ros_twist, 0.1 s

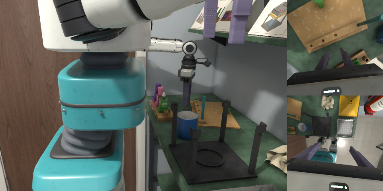R 277 -126 400, 0 0 -100, 0 -100 0, 128. L 370 449 49, 0 0 -100, -41 -91 0, 46. Base. Camera 101 -575 427, 6 95 -32, 100 -6 1

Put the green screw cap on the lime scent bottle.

right_twist: {linear: {x: 0.000, y: 0.000, z: 0.000}, angular: {x: 0.00, y: 0.00, z: 0.00}}
right_gripper: {position: 0.128}
left_twist: {linear: {x: 0.029, y: -0.003, z: -0.014}, angular: {x: 0.00, y: 0.00, z: 0.00}}
left_gripper: {position: 0.046}
cmd_vel: {linear: {x: 0.000, y: 0.000}, angular: {z: 0.00}}
